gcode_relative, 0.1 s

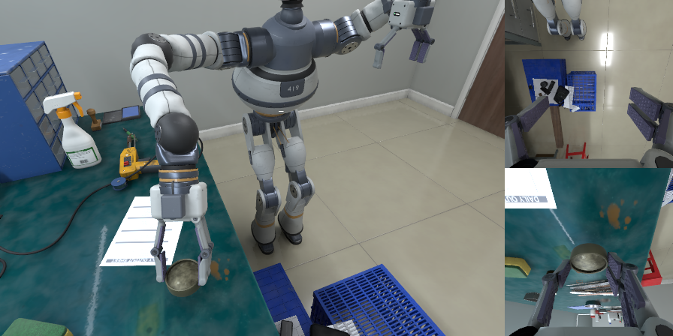R 607 -473 70, 50 -20 -84, 36 93 -1, 60. L 343 168 259, 0 0 -100, 0 100 0, 120. Camera 909 -444 480, -76 26 -59, 35 94 -4

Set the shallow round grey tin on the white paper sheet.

T1 G91 G1 X-21.0 Y-6.7 Z0.8 A0.0 B0.0 C0.0 S52.0
T2 G91 G1 X0.0 Y-0.1 Z0.0
